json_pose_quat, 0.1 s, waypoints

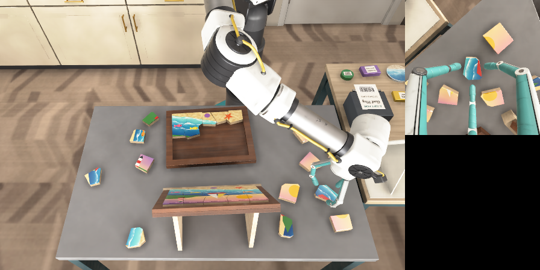R 625 -174 858, 0 0 -100, -16 -99 0, 60, tips 0 -36 199, 31 18 199, -31 18 199. Base. Camera 766 -687 1734, -48 29 -83, 53 85 -2
{"arm": {"position": [0.625, -0.174, 0.858], "rotation": [0.001, -0.997, 0.078, 0.000], "gripper": 0.060, "thumb": [0.000, -0.036, 0.199], "index": [0.031, 0.018, 0.199], "middle": [-0.031, 0.018, 0.199]}, "base": [0.000, 0.000, 0.000]}

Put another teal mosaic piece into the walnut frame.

{"arm": {"position": [0.624, -0.174, 0.853], "rotation": [0.001, -0.997, 0.071, 0.001], "index": [0.032, 0.018, 0.199], "middle": [-0.032, 0.018, 0.199]}}
